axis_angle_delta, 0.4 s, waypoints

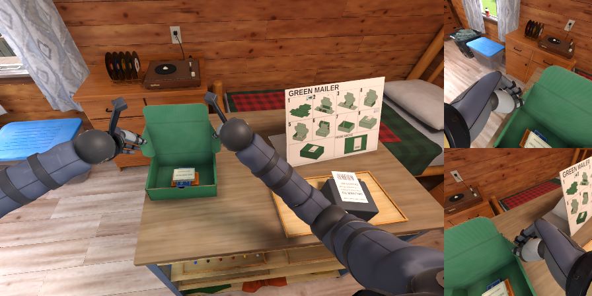R 610 -106 189, 49 45 -75, 61 -79 -8, 0, tips 15 40 124, 20 55 126, 4 54 125, -12 51 121, -28 49 109. L 635 135 187, 40 -54 -75, -74 -67 9, 0, tips 16 -40 125, 22 -56 127, 4 -53 124, -12 -48 121, -27 -50 109. Base. Head -12 46. Camera 130 -17 632, 68 -15 -72, -22 -98 0

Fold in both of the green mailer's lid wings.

right position: -0.2 2.8 -0.1; rotation: -0.09 -0.21 -0.97 5.8; thumb: 0.1 1.1 -0.4; index: 0.0 -0.9 -0.3; middle: 0.0 -0.3 -0.1; ring: 0.0 0.0 0.0; little: 0.0 0.0 0.0
left position: -0.6 -2.6 0.0; rotation: 0.07 -0.35 0.93 3.9; thumb: -0.1 -1.1 -0.4; index: -0.1 1.2 -0.4; middle: 0.0 0.1 -0.1; ring: 0.0 0.1 0.0; little: 0.0 0.0 0.0
base: 0.0 0.0 0.0
